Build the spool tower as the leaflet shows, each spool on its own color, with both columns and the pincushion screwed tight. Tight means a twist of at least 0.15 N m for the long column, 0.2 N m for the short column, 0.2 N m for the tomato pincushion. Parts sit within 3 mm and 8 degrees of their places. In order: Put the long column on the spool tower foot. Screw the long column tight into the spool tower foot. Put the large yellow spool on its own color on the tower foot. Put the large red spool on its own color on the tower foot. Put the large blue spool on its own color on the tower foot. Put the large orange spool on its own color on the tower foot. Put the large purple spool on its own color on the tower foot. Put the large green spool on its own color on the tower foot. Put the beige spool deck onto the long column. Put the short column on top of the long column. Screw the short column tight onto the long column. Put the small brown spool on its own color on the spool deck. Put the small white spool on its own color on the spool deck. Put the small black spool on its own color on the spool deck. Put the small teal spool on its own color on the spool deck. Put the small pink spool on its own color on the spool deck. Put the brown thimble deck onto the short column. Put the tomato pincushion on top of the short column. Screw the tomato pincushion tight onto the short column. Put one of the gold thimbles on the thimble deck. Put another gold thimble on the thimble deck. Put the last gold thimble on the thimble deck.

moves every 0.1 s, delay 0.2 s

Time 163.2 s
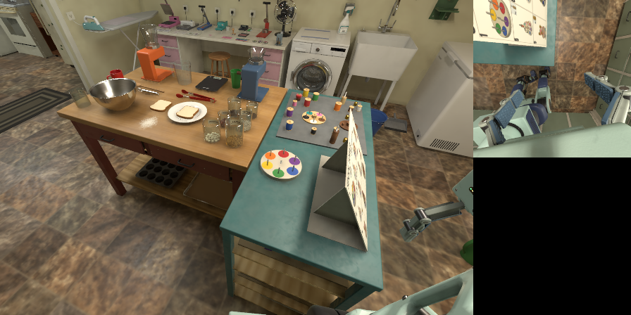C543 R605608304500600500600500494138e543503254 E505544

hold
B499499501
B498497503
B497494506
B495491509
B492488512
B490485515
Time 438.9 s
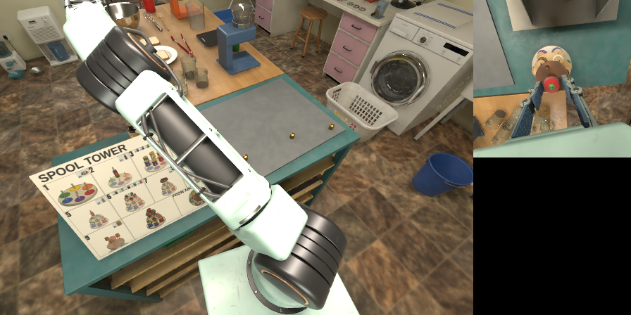C554 R413619391500600499429500430046e462547318 E482554

R500500500500447500500
R500500500500447500500
R500500500500448500500
R500500500500448500500
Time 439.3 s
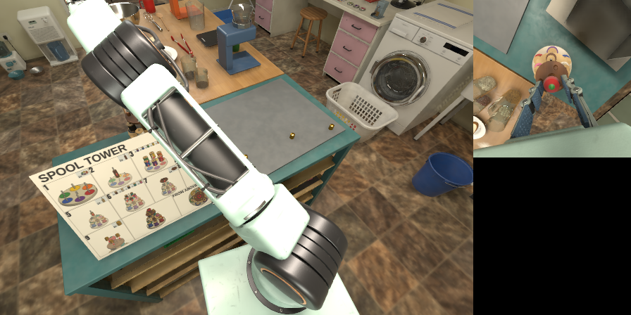C554 R413619391500600500496500400046e464546320 E482554

R500500500500447500500
R500500501500447500500
R500500500500448500500
R500499500500448500500
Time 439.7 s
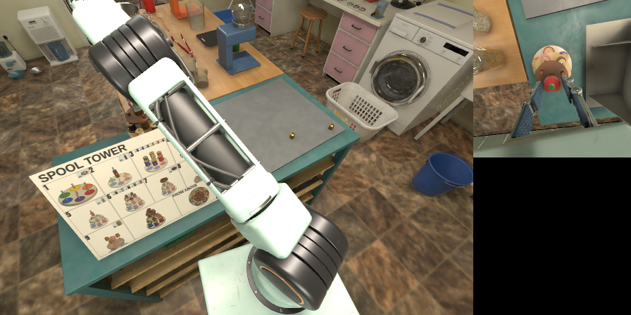C554 R413619391501600500569500428046e466544321 E482554

R500499500500447500500e503499503
R500500500500447500500e503500503
R500500500500447500500e504499504
R501500500500447500500
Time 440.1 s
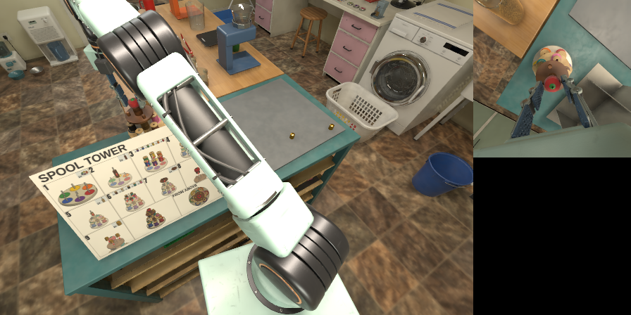C554 R413619391500600501600500499046e468543323 E482554

R500500500500447500500
R500500500500448500500
R500500500500448500500
R501500500500447500500
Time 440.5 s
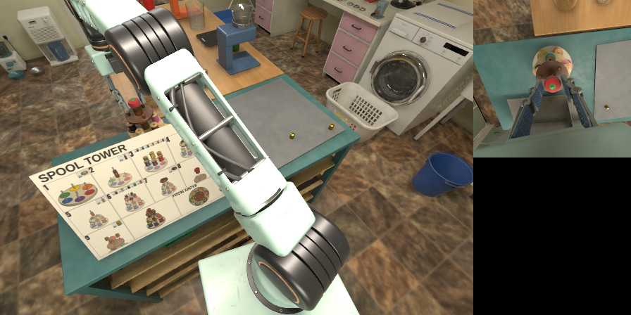C554 R413619391500600501569500573046e471543325 E482554

R500501500500447500500
R500501500500447499500
R500501500500447499500
R500500500500448500500
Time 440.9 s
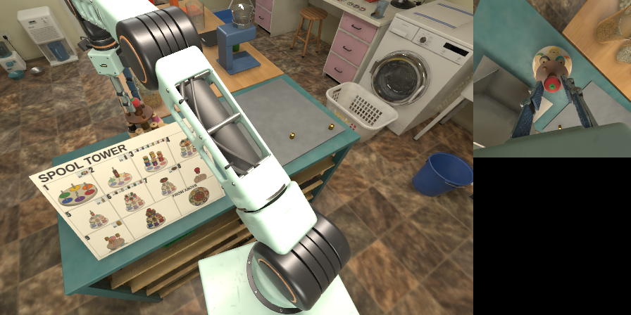C554 R413619391499600500495500600046e473543327 E482554

R500500501500448500500
R500499501500447500500
R500500500500448500500
R501500500500447500500
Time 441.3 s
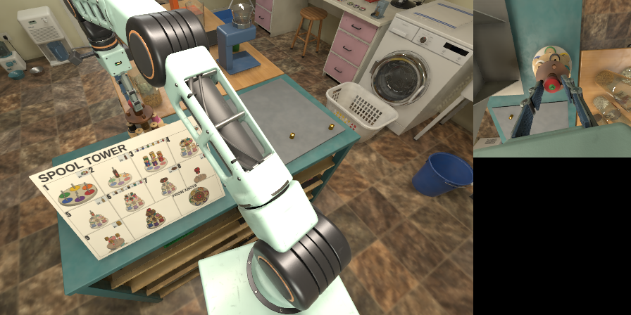C554 R413619392500600500418500558046e476544330 E482554

R501500500500447500500
R500500500500448500500
R500500500500455500500
R500500500500464500480
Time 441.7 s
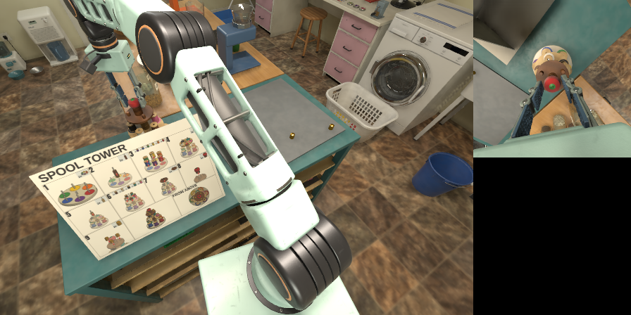C554 R413619391500600500400500491046e478544332 E482554

R500501500500480500500
R500502500500497500500
R500502500500517500500
R500502500500534500500
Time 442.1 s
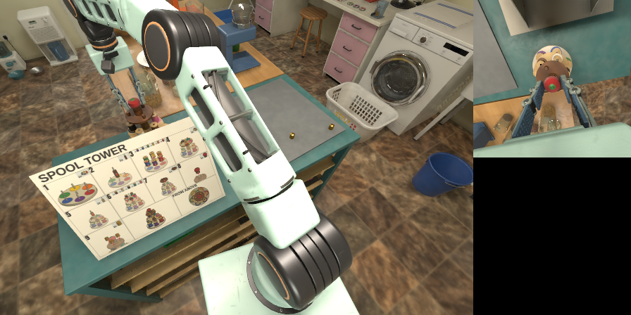C554 R413619391500600500419500442038e479544333 E482554

R500502500500545500500
R500502500499550500500
R500502500500551500500
R500502500500553500500
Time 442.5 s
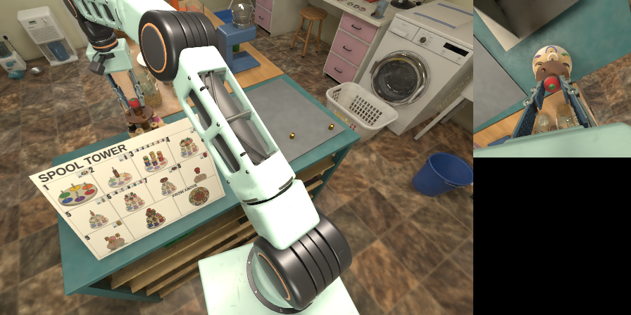C554 R413619391500600500400500491037e477544332 E482554

R500502500500553500500
R500502500500552500500
R500502500500552500500
R500503500500552500500
